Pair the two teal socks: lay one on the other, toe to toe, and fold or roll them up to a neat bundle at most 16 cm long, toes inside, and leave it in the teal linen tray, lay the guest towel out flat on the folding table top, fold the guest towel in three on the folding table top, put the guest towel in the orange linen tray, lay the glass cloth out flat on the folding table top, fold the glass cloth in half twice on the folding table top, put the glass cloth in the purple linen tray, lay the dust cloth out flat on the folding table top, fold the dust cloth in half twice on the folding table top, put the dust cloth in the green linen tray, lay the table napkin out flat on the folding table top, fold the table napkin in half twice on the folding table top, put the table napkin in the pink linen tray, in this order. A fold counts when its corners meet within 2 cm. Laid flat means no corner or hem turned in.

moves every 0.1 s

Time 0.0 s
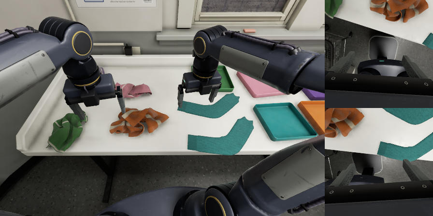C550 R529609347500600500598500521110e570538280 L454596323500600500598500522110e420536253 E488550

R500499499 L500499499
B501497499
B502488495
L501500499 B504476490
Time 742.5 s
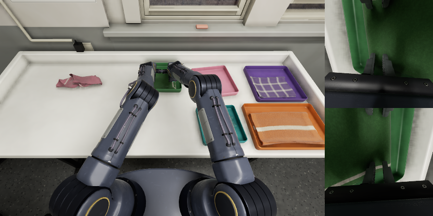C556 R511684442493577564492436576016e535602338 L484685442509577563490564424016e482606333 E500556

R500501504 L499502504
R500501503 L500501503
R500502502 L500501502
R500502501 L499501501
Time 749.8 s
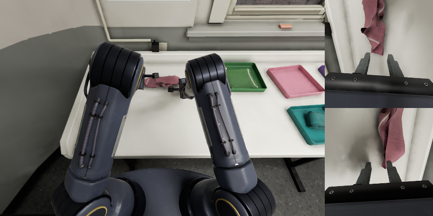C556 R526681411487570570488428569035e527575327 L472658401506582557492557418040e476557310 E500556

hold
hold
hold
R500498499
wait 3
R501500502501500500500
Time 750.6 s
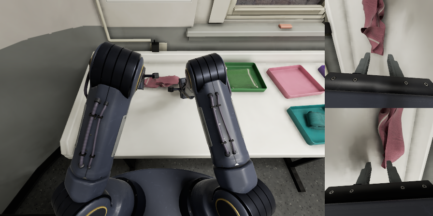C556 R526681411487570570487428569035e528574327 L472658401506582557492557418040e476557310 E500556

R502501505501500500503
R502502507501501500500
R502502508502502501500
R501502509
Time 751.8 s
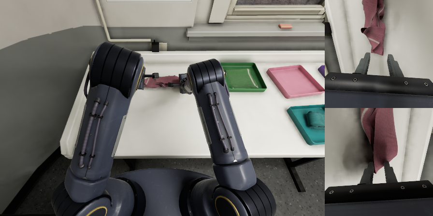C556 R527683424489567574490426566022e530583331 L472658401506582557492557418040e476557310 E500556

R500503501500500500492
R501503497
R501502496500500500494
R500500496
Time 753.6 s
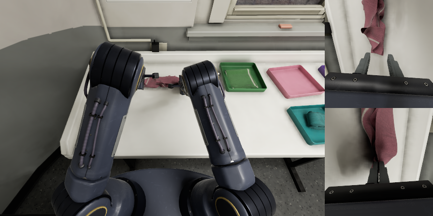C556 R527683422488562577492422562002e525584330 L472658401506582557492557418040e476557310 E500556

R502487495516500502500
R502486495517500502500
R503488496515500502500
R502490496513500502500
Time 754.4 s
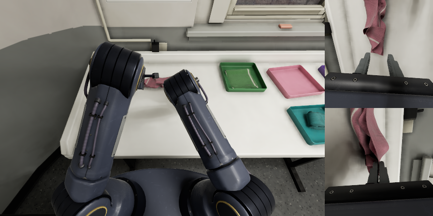C556 R528677420486536592495407536002e514591328 L472658401506582557492557418040e476557310 E500556

hold
hold
R500499499500500500515
R500499499500500501506
hold
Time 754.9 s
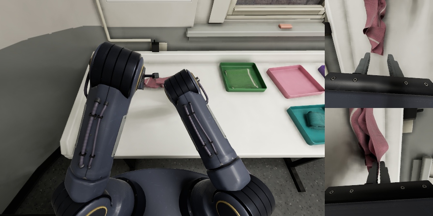C556 R528677420486536592495407536005e514591328 L472658401506582557492557418040e476557310 E500556

R500500500
R501500501501500500493
R502501502500500500494
R503501503
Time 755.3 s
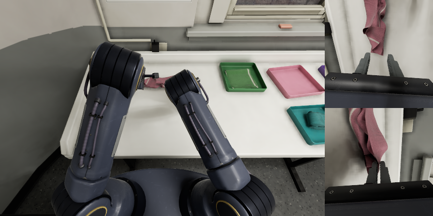C556 R529677421486536592496407536006e514591329 L472658401506582557492557418040e476557310 E500556

R503502504
R504502504
R505502504
R505502503
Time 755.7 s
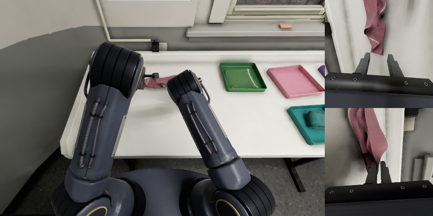C556 R530679423486536592496407536008e516593330 L472658401506582557492557418040e476557310 E500556

R504502502
R502500501
R501499500501500500503
R500499499501500500503
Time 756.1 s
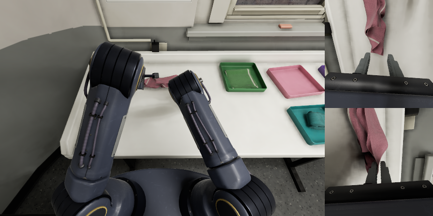C556 R531679424486535592496406535008e517594331 L472658401506582557492557418040e476557310 E500556

R500500499500500500503
R500499499500500500503
R500498499500500500497
R500499499
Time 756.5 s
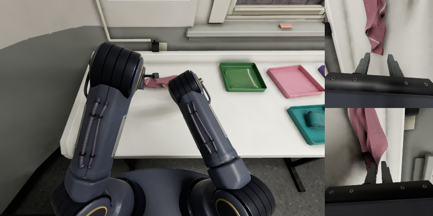C556 R531679424486536592496407535011e517594331 L472658401506582557492557418040e476557310 E500556

R500499499
hold
hold
R501499500500500499500
R502499501
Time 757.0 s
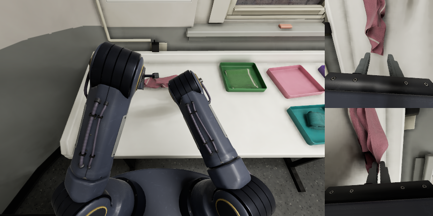C556 R532679424486536592495407536006e517594331 L472658401506582557492557418040e476557310 E500556

R503499503
R505500503
R506500504
R506499503
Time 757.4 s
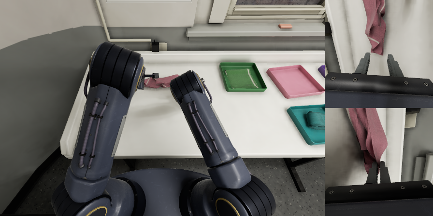C556 R534679426486536592495407536006e519594332 L472658401506582557492557418040e476557310 E500556

R506499503
R505499503
hold
R501499500
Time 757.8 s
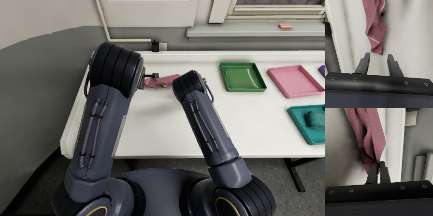C556 R535679427486536592495407536006e520595333 L472658401506582557492557418040e476557310 E500556

hold
hold
R499499500500500500497
R498500501
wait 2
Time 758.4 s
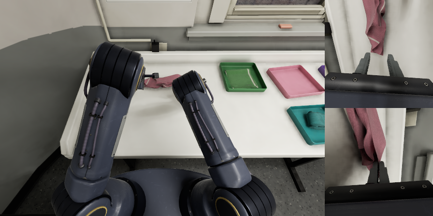C556 R535680428486536592495407536002e520595333 L472658401506582557492557418040e476557310 E500556

hold
hold
R499499499500500500497
hold
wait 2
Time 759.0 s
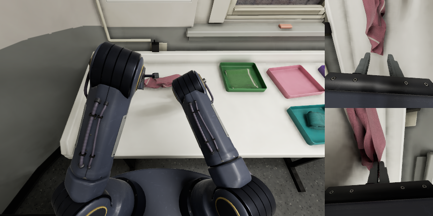C556 R534680428486536592495407536002e520595333 L472658401506582557492557418040e476557310 E500556

R500493497498500500500
R499487495496500499500
R497480492494500499500
R496477489492500499500
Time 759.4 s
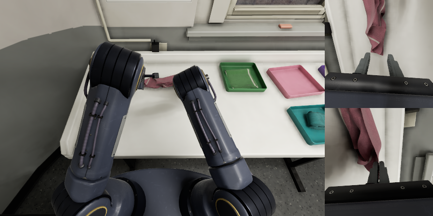C556 R534674426486542590494409542002e520589331 L472658401506582557492557418040e476557310 E500556

R495475488490500499500
R495476488489500498500
R494476488489500498500
R493476487490500499500
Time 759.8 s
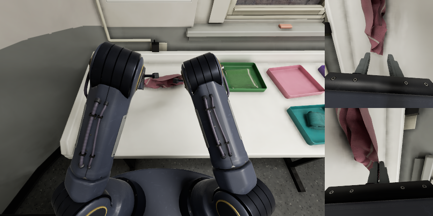C556 R532665422488554583492416553002e524573325 L472658401506582557492557418040e476557310 E500556

R492476486490500499500
R491477486490500499500
R492481489491500499500
R495487492494500499500
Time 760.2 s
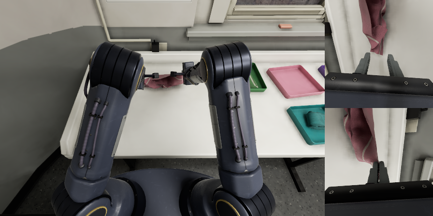C556 R528656416489566575491425565002e534561319 L472658401506582557492557418040e476557310 E500556

R498493496497500499500
hold
R499499499
hold
hold
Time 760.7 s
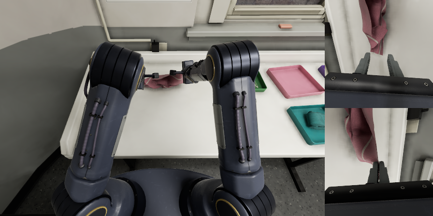C556 R528655416489567574490426566002e536559318 L472658401506582557492557418040e476557310 E500556

R497493498499501500500 L498495496502498497500
R493487497497502500500 L496490494504496495500
R489479495496502500500 L494485491505494492500
R488476494495503500500 L494484488506493490503
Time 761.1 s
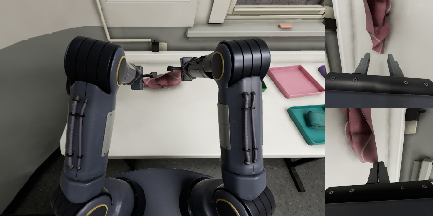C556 R526651415491569572492428569002e539556316 L471655399508579561499561421040e468552309 E500556

R487474494494503500500 L494483487507492489500
R487475494494503499500 L494482487507492490500
R489474493495503499500 L495481488508492490500
R489473492495504500500 L497480487508492489494
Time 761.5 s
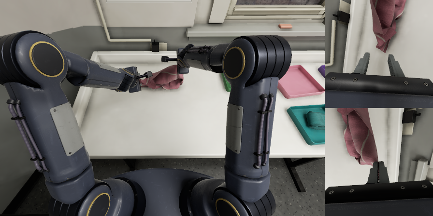C556 R521640413495575566494433574002e544552312 L468648394511571570518568429043e440548306 E500556

R491473491494504500500 L499481487508492489500
R492473492494504500500 L501481487508493489493
R492473492494504500500 L501482487507493488500e471503491
R492473491494505500500 L500482487506493487500
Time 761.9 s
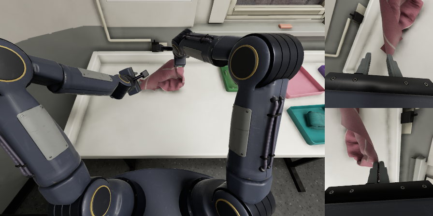C556 R517629410498580560499440580002e545549309 L468640389514560579537571439036e425548302 E500556

R493473490494506501500 L501483487505495487500
R494473490494508502500 L502483486504497486500
R495474489494509502500 L503484486503498486500
R494473488494510501500 L504484486503498485500
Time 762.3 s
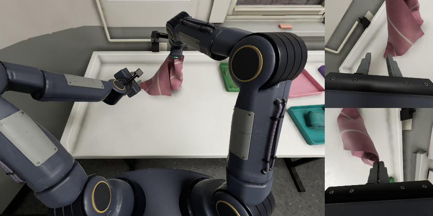C556 R514617405503585552510448585002e544547306 L469633383521551583555564447036e417548296 E500556

R495473487493510501500 L506483485503498485500
R496473487493509502500 L506484485503498485500
R497474486493509502500 L507484486503498485500
R497474486494509502500 L509484486503498485500
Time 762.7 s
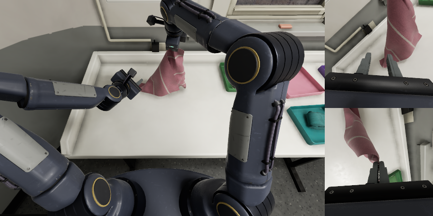C556 R512607401507590544522456587002e542546305 L471627378528544586568554451036e411548291 E500556

R497475485494509501500 L509484485503498485500
R498473484493510501500 L510483484503498485500
R498474484493510502500 L511483485503497485500
R498475484494510502500 L513484485503497485503e492505500
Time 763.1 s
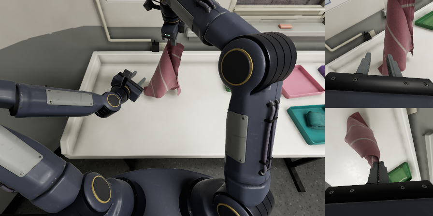C556 R511595394511594533536466587002e539547305 L475620372533532589582538456036e408548287 E500556

R499475483494509502500 L514485484503498485500
R499475483494509501500 L513485485503498486500
R500479485494507501500 L511487487503498489500
R500486489496505501500 L508492491502499492495
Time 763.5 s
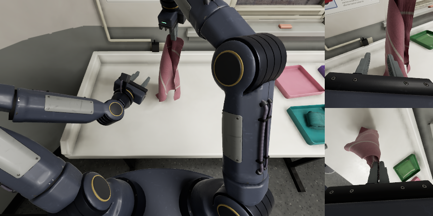C556 R510586388512596524546473585002e536548305 L480614366535522591588524460039e406550288 E500556

R501493494 L505496495
hold
R501499498 L501499498500500500506
hold
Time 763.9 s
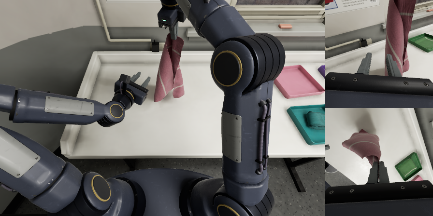C556 R510585387512597523547474584002e536548305 L480614366536521591589522460034e406550288 E500556

L501499499
hold
hold
hold
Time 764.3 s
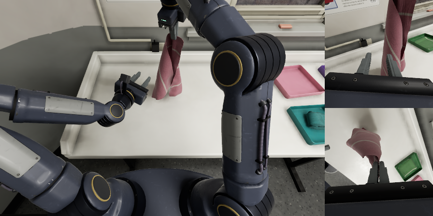C556 R510585387512597523547474584002e536548305 L481614366536521591589522460035e406550288 E500556

hold
hold
hold
hold
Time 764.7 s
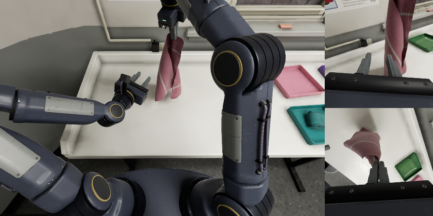C556 R510585388512597523547474584002e536548305 L481614366536521591589522460035e406550288 E500556

L502499499
R502499498
hold
hold
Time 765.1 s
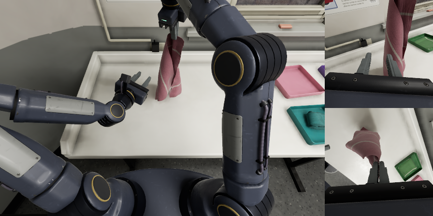C556 R510585387512597523547474584002e536547305 L481614366536521591589522460035e406550289 E500556

R501500499
hold
hold
hold
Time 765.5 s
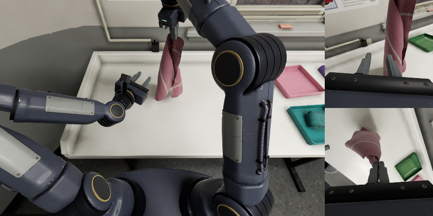C556 R510585387512597523547474584002e536548305 L481614366536521591589522460035e406550289 E500556

hold
hold
hold
hold
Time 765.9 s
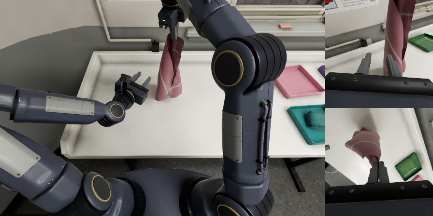C556 R510585387512597523547474584002e536548305 L481614366536521591589522460035e406550289 E500556

hold
hold
R500499499500502500500 L504494499501498498503
L509489499502496496497
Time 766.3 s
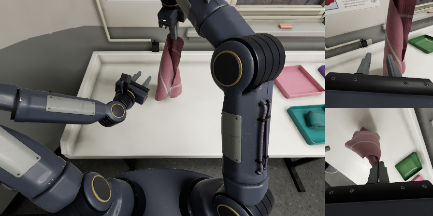C556 R510585388513597522549474583002e536548306 L482612366535520592590520462035e406550289 E500556

R501500499500503500500 L514483500502494495500
R502500499500504500500 L517479501502493493492
R502500498500505500500 L518478501502492492500
R501500498500505500500 L518479501503492492500
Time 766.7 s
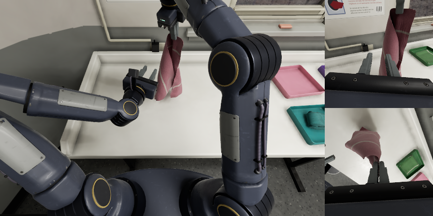C556 R510585388514597522553474581002e535548306 L488604367527514595595512472030e412549293 E500556

R501499499500504500500 L517481502503492493500e515505521
R501499499500504500500 L517482503502492493497
R501500499500505500500 L517484506502491494507
R501500498500506500500 L518484508502490496500
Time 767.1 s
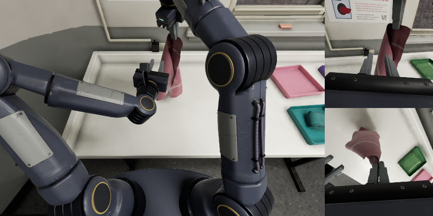C556 R510585388516597521558474577002e534549307 L495597369516509598599504484027e419551302 E500556

R501499499500506500500 L518485513502490497500
R501499499500505500500 L517486515502491497497
R500499499500505500500 L514489514501492498500
L509493509501495499500
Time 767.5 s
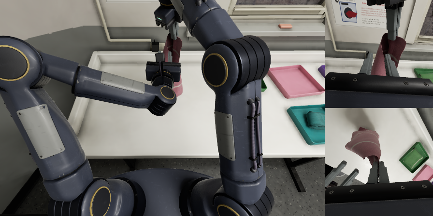C556 R510585388517597519564474573002e532550308 L501593375504507600600501496026e429553310 E500556

R500499498500502500500 L505495504501497499500
hold
hold
hold
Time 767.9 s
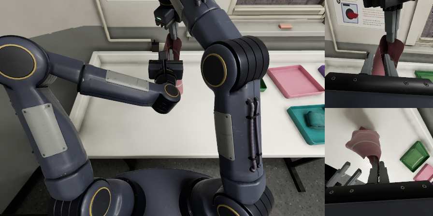C556 R510585388517597519564474572002e532551308 L502592376502507600600500498024e431554311 E500556

hold
hold
hold
L499499499
